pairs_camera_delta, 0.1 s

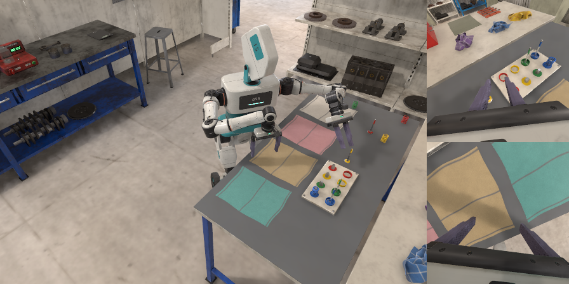R 279 54 1608, 2 74 68, -96 19 -18, 128. L 694 16 1529, 28 96 -2, -93 27 -26, 40. Base. Camera 2052, -2 -74 -67

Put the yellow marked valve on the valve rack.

R: position x=+0 y=+0 z=+0 rotation rx=-0.1 ry=+0.0 rz=+0.1 | L: position x=+19 y=-28 z=+29 rotation rx=+0.4 ry=-1.6 rz=-1.3 grip=+1 | base forward=+0 left=+0 turn_left=+0.0
